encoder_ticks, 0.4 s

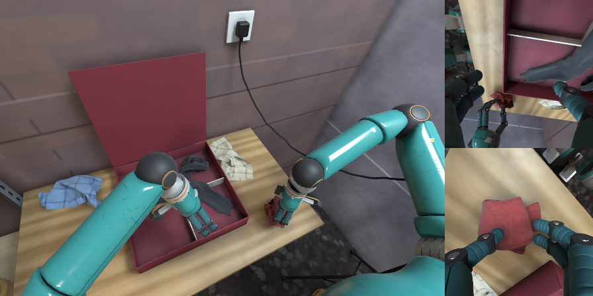R joints 138 58 -95 127 100 -74 -41, 399 -75 793, 4 -3 -100, -72 70 -5, 38, tips 0 -29 146, 12 27 147, -12 27 147. L joints 105 85 -49 116 116 -87 -114, 456 184 896, -3 -34 -94, 99 9 -6, 95, tips 0 56 146, 12 -55 146, -12 -55 147. Torso joints 297. Base. Camera 224 278 1447, 56 -34 -75, -43 -90 8
3618,2710,965,3493,3182,1203,1585,38,0,-29,146,12,27,147,-12,27,147,3245,3014,1496,3363,3364,1054,748,95,0,56,146,12,-55,146,-12,-55,147,297,0,0,2048

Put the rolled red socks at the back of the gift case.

3623,2825,995,3440,3300,1195,1521,48,0,-34,146,12,32,147,-12,32,147,3244,3014,1495,3363,3364,1054,748,95,0,57,146,12,-56,146,-12,-56,147,298,0,0,2048
